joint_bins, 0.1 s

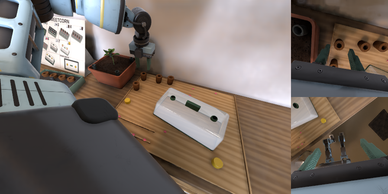R joints 138 32 -58 120 -56 116 -81, 339 -137 271, 0 0 -100, 0 -100 0, 110. L joints -6 128 28 96 -66 67 -134, 537 423 97, 10 4 -99, 37 -93 0, 50. Torso joints 324. Base. Head 46 48. Camera 196 57 403, 47 48 -74, 72 -70 0

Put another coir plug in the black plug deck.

128 128 128 128 128 128 128 255 127 128 128 128 128 127 128 116 128 128 128 128 128 128
